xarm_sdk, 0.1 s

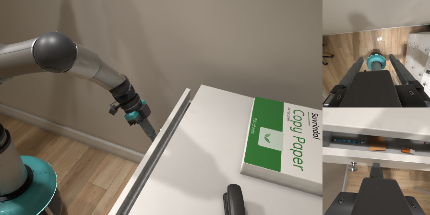R 191 -609 85, 0 -55 -84, -100 0 0, 0. L 461 -40 397, 0 0 -100, 0 -100 0, 80. Camera -414 -883 802, 70 29 -65, 40 -92 1
right.set_servo_cartesian([190.7, -608.7, 85.1, -179.8, -33.1, -90.1])
right.set_gripper_position(0)
left.set_servo_cartesian([461.0, -39.7, 397.0, 179.9, -0.1, 0.0])
left.set_gripper_position(850)

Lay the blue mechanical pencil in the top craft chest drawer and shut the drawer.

right.set_servo_cartesian([191.5, -624.7, 85.0, -180.1, -34.2, -89.9])
left.set_servo_cartesian([460.9, -40.0, 397.1, 179.9, -0.1, 0.0])
